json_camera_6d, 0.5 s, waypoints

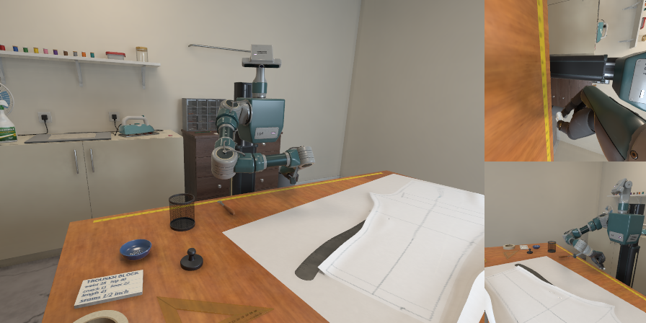R 240 83 1215, 42 54 73, -79 -17 59, 1, tips 15 34 125, 16 55 126, 6 44 67, -9 41 60, -21 41 54. Camera 1182, 3 -97 -25
{"arm": {"position": [0.240, 0.083, 1.215], "rotation": [-0.439, 0.823, -0.362, -0.794, -0.166, 0.585], "gripper": 0.001, "thumb": [0.015, 0.034, 0.125], "index": [0.016, 0.055, 0.126], "middle": [0.006, 0.044, 0.067], "ring": [-0.009, 0.041, 0.060], "little": [-0.021, 0.041, 0.054]}}

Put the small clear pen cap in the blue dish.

{"arm": {"position": [0.205, 0.066, 1.174], "rotation": [-0.529, 0.801, -0.281, -0.671, -0.191, 0.717], "gripper": 0.000, "thumb": [0.016, 0.042, 0.123], "index": [0.018, 0.048, 0.124], "middle": [0.006, 0.044, 0.067], "ring": [-0.010, 0.042, 0.060], "little": [-0.020, 0.040, 0.055]}}
